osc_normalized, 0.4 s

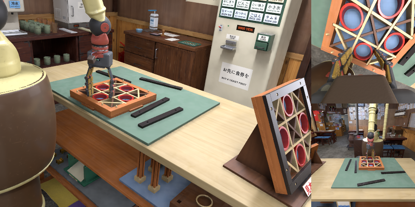R 402 -70 63, 0 0 -100, 50 -86 0, 78. Base. Camera -249 -889 507, 71 56 -42, 65 -76 8

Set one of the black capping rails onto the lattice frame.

[0.064, -0.177, 0.165, -0.003, -0.001, -0.104, 0.42, 0.000, 0.000, 0.000]
